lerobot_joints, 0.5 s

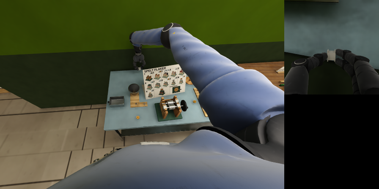R joints 83 8 -124 39 -61 19 39, 1009 -168 75, 1 -4 -100, 0 100 -4, 21, tips 0 -23 176, 15 20 178, -15 21 177. Torso joints 936. Base. Camera 129 -19 904, 53 -11 -84, -20 -98 0
{"j1.pos": 82.5, "j2.pos": 7.6, "j3.pos": -124.1, "j4.pos": 38.9, "j5.pos": -61.5, "j6.pos": 19.0, "j7.pos": 38.9, "grip.pos": 14, "thumb_x.pos": 0.0, "thumb_y.pos": -23.1, "thumb_z.pos": 176.4, "index_x.pos": 15.2, "index_y.pos": 19.8, "index_z.pos": 178.2, "middle_x.pos": -15.2, "middle_y.pos": 21.2, "middle_z.pos": 177.4, "t1.pos": 936.0, "forward.pos": 0.0, "left.pos": 0.0, "turn_left.pos": 0.0}

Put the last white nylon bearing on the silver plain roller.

{"j1.pos": 88.4, "j2.pos": 10.9, "j3.pos": -121.2, "j4.pos": 46.8, "j5.pos": -66.1, "j6.pos": 17.8, "j7.pos": 40.3, "grip.pos": 4, "thumb_x.pos": 0.0, "thumb_y.pos": -16.9, "thumb_z.pos": 174.6, "index_x.pos": 15.2, "index_y.pos": 14.6, "index_z.pos": 177.0, "middle_x.pos": -15.2, "middle_y.pos": 17.2, "middle_z.pos": 176.0, "t1.pos": 950.4, "forward.pos": 0.1, "left.pos": 0.0, "turn_left.pos": 0.0}
